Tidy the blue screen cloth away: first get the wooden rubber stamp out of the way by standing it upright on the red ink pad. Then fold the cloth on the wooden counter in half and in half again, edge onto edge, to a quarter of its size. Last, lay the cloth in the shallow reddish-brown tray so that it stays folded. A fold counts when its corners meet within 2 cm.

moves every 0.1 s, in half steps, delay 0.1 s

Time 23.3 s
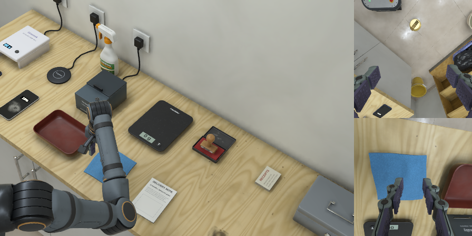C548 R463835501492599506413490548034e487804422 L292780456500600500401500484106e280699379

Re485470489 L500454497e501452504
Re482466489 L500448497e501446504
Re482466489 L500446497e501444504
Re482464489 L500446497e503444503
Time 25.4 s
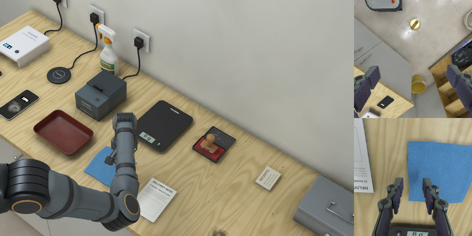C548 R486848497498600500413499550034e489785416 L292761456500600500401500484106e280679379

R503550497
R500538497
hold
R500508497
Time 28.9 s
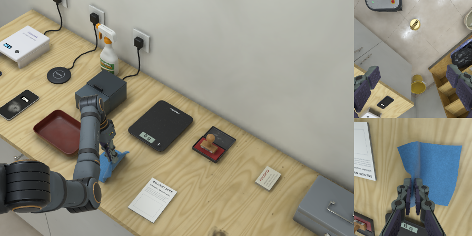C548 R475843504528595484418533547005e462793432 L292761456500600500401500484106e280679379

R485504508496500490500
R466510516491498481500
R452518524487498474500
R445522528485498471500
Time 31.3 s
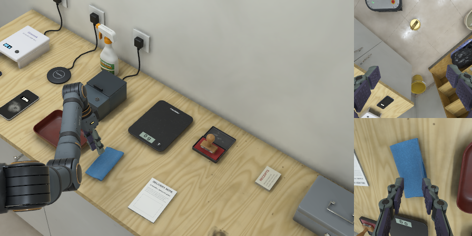C548 R461841513527594478436534569032e449787444 L292761456500600500401500484106e280679379

R516482509522600507500
R518482508522600507500
R519482507522600507500
R519482507522600507500
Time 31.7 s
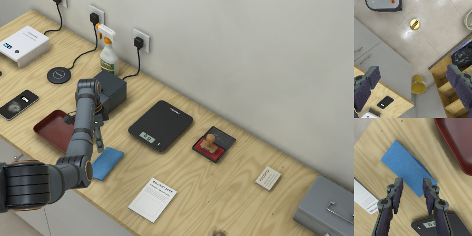C548 R463838515512597480482522596036e456785445 L292761456500600500401500484106e280679379

R518482508524600508500
R516484509522594507500
R512488508515568505500
R507492502508540503500
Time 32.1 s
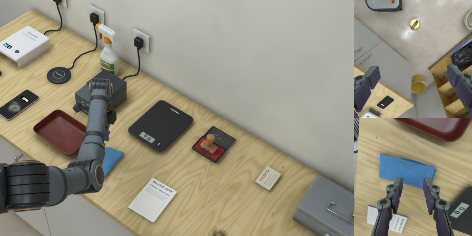C548 R466836517499600490534509593036e464785441 L292761456500600500401500484106e280679379

hold
hold
hold
hold
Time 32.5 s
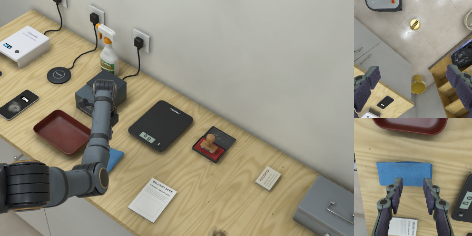C548 R467835517497600494550507586036e467786439 L292761456500600500401500484106e280679379

R523528517500498500500
R543558536500496500500
R549580542500494500500
R538584533
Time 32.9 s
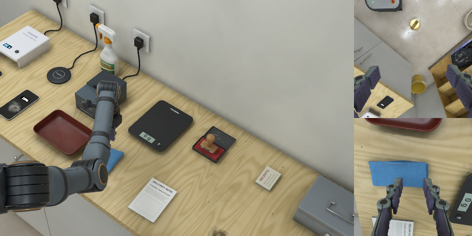C548 R471840520496600494549507587036e466784442 L292761456500600500401500484106e280679379

R522574518
R511564506
R503548500
R500534497
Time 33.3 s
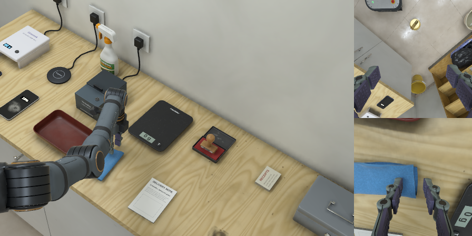C548 R475853524496600493548508588036e463778449 L292761457500600500401500484106e280679379

R499520496
R500508497
hold
R500506497500500500493
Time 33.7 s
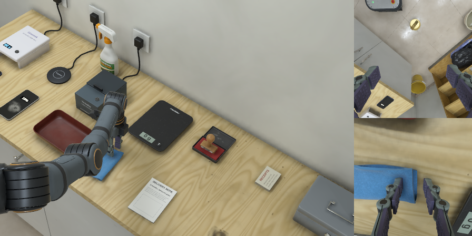C548 R475855524497600494547507588036e462777450 L292761456500600500401500484106e280679379

hold
R499504496500500500484
hold
R499506493501500499490
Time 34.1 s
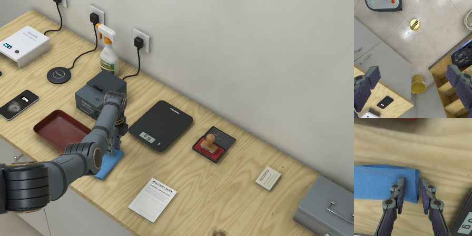C548 R474855524496600493547508588022e462777451 L291761456500600500401500484106e280679379

R500506494501500499490
R499506493501500499492
R500506494500500500494
R500506494500500500495
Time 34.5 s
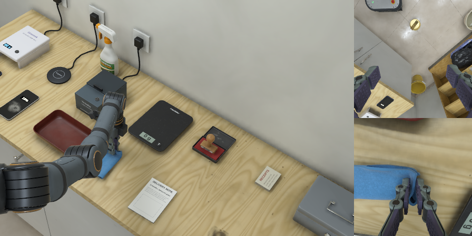C548 R474855523497600494547507588009e462778449 L291761456500600500401500484106e280679379

hold
R502506496
R502504496
R503500497
R502480496506500498500
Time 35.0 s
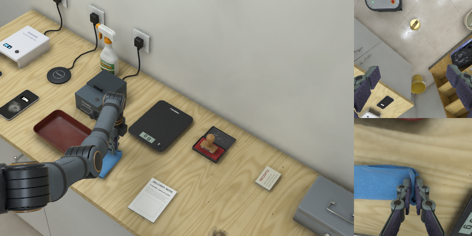C548 R474855523497600494547507588006e462779449 L292761456500600500401500484106e280679379

R502458493512500495500
R494440481522500489500
R486436467531500483500
R477446451538500480500
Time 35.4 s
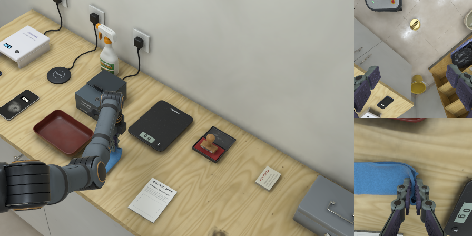C548 R474849523501600501547499588006e465784443 L292761457500600500401500484106e280679379

R474458443542500478500
R469472442542500478500
R471482446541500480500
R478488460531498486500
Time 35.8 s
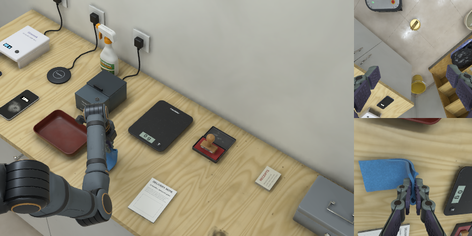C548 R470843514513596523546473585006e470794423 L292761456500600500401500484106e280679379

R487492477
hold
R499498496
hold
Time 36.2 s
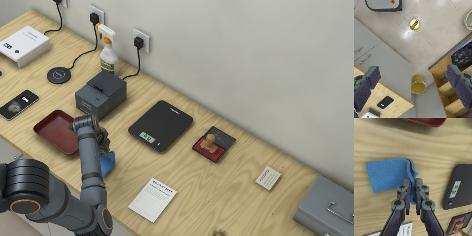C548 R467842511517593533544463582006e472797412 L292761456500600500401500484106e280679380

hold
R486504475516502491500
R473508455531502483500
R464518436542502478500
